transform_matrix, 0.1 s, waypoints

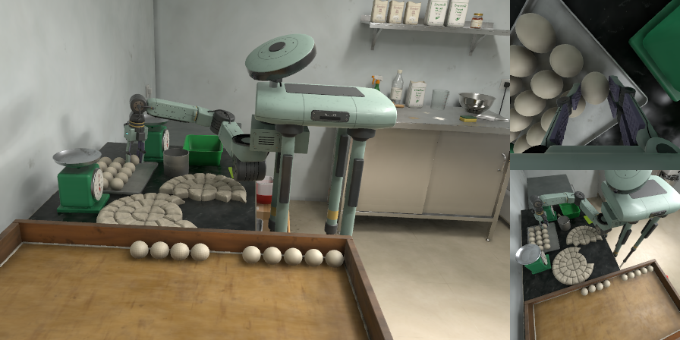R 725 -254 46, 12 -2 -99, -70 -71 -7, 44. Base. Camera 216 1521 717, -1 -93 -36, -100 -1 6
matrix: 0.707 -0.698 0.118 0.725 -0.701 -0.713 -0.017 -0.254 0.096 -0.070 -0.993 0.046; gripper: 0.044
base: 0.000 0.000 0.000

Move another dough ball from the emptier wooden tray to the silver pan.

matrix: 0.707 -0.697 0.121 0.728 -0.700 -0.714 -0.018 -0.252 0.098 -0.072 -0.993 0.033; gripper: 0.043
